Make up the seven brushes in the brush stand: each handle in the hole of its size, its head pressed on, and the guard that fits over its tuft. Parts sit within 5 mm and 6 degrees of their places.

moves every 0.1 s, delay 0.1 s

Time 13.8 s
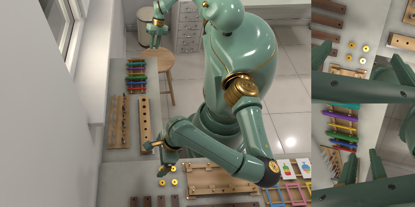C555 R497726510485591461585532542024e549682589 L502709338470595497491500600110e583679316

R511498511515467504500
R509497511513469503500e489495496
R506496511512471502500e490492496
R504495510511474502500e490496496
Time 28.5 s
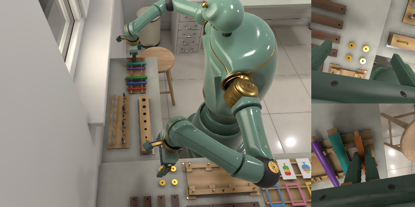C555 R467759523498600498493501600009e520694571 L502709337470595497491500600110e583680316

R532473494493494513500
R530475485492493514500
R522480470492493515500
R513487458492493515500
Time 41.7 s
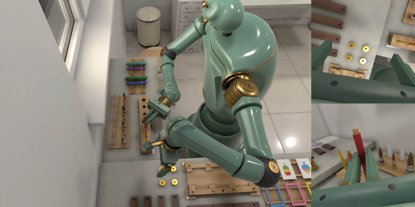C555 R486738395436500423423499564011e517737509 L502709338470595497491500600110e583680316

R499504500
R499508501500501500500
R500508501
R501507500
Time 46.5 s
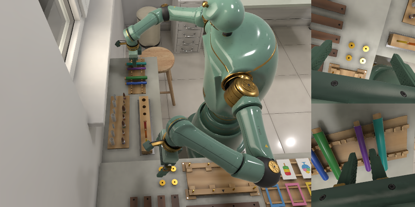C555 R468752504501600499494501600024e513703560 L502709338470595497491500600110e583679316

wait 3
R501499500
hold
hold
R501500500
hold
R500506500
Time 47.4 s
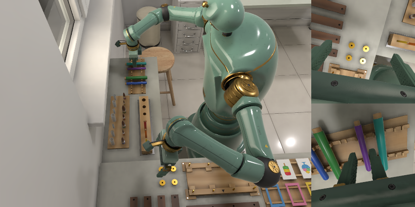C555 R468752504500600499494501600024e513703561 L502709338470595497491500600110e583679316

R500517500
R500525500
R500525500
R500517500
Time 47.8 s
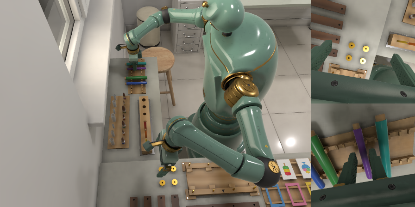C555 R468761504501600499494501600024e514709559 L502709338470595497491500600110e583679316

R500507500
R500501500
hold
R501500500500500500476
hold
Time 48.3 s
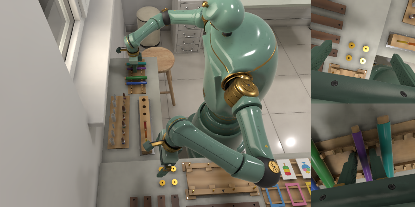C555 R468763504500600499494501600024e515710559 L502709338470595497491500600110e583679316

hold
R500499500
R500494500
R500486500
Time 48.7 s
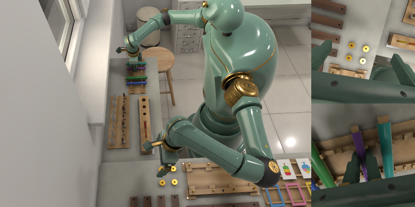C555 R468763504501600499494501600013e514709559 L502709338470595497491500600110e583679316

R506480500498499503500
R517478501496496508500
R524477499494494513500
R526477496492493515500
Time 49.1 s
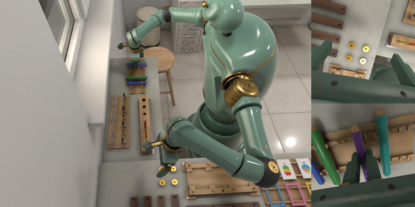C555 R471756504494600496491503600013e517707564 L502709337470595497491500600110e583679316

R524479490492493515500
R519483483492493515500
R513486474492493515500
R508489466492493515500
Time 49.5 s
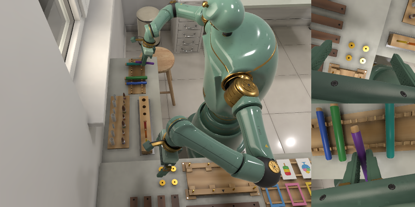C555 R481747499472595484479511597013e527706573 L502709338470595497491500600110e583679316

R504492460492493516500
R501493457492493516500
R500494455491493516500
R500494454491493516500
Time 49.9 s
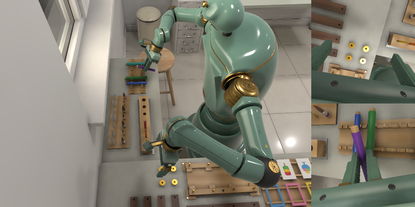C555 R483743483454583469466515593013e525713568 L502709338470595497491500600110e583679316

R500494454492493516500
R499494455492493516500
R499494455492493516500
R500494455492493516500
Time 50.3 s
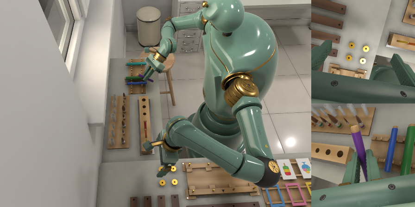C555 R483741463440566454453517586013e523724557 L502709338470595497491500600110e583679316

R501494455492493517500
R501494454491493517500
R501494454491493516500
R502494455492492516500
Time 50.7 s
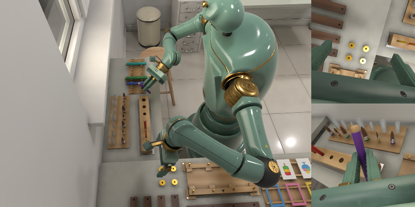C555 R483738443432544441440514579013e523734545 L502709338470595497491500600110e583679316

R503493456492492516500
R503493456492493516500
R503495456492493516500
R503497456493493516500
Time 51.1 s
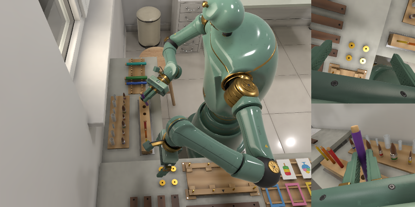C555 R484735421432516429429506570013e523740529 L502709338470595497491500600110e583679316

R503502462494494513500
R503511473497496507500
R502514485499498503500
hold
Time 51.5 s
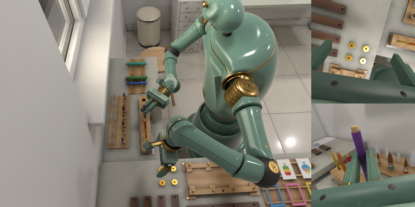C555 R485736407436501423423500564013e524743521 L502709337470595497491500600110e583679316

hold
R500501501
hold
hold
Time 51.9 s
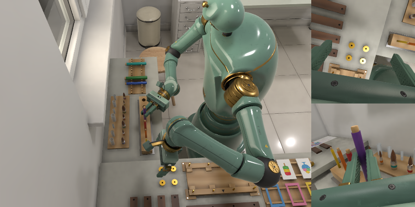C555 R485738406436501423423499564013e525743520 L502709338470595497491500600110e583679316

hold
R499503500
R499507500
R500508500
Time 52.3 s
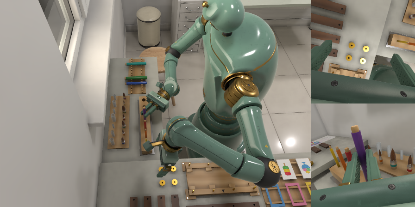C555 R485739406436501423423499564013e525743520 L502709338470595497491500600110e583679316

R500507500
R500504500
hold
hold
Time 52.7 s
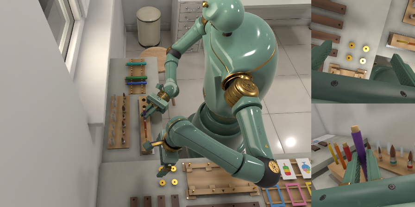C555 R484742406436501423423499564013e526744520 L502709338470595497491500600110e583679316

hold
R501506501
R501513501
R500514500
R500512500500500500514
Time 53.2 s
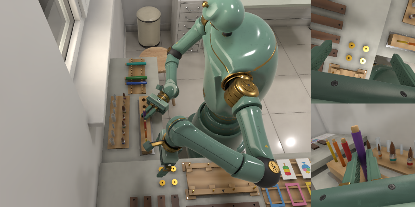C555 R485745406436501423423499564013e527745520 L502709338470595497491500600110e583679316

R501507500
hold
hold
R501500502
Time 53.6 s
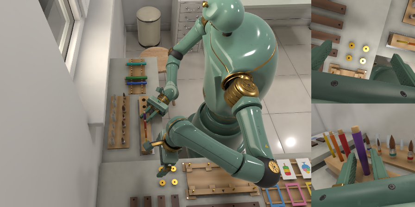C555 R485748406436501423423499564027e529746520 L502709338470595497491500600110e583679316

R509499511
R516497521500501499500
R513492526502503494500
R506486527505506488500
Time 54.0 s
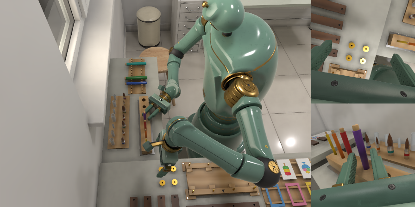C555 R488748411436501424424500564027e531747524 L502709337470595497491500600110e583679316

R501486526507507485500
R498489526508506485500
R497493527508506485500
R497496528508507485500
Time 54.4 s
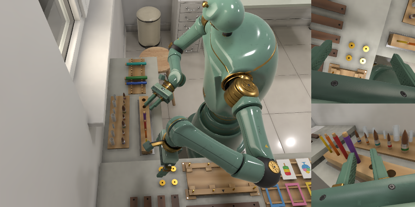C555 R489742424431524431431509572027e529744532 L502709337470595497491500600110e583679316

R497499530508507485500
R497502530508507485500
R496503531508507484500
R496502531508507484500
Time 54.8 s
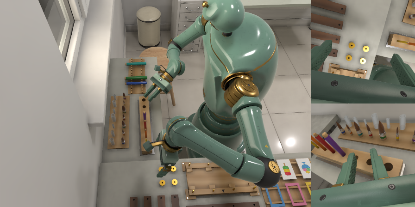C555 R488743437433547442442515580027e528742536 L502709338470595497491500600110e583679316

R496502532508507484500
R497502532509507485500
R498502532509507485500
R497503532508507484500
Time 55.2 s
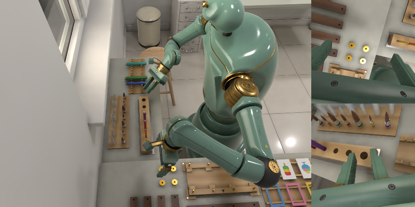C555 R486744451441568456454517587027e526740539 L502709338470595497491500600110e583679316

R497503531508507484500
R496502530508507484500
R495503527508507484500
R493504524508507484500
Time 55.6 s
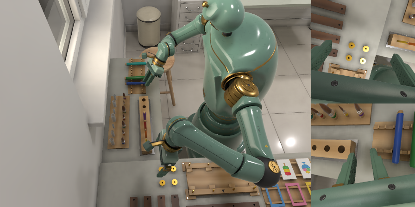C555 R485745464455584469467516593027e521734542 L502709338470595497491500600110e583679316

R490504521508507484500
R489505518508507485500e482480500
R487506514508507485500e483481496
R484507511508506485500e482480492
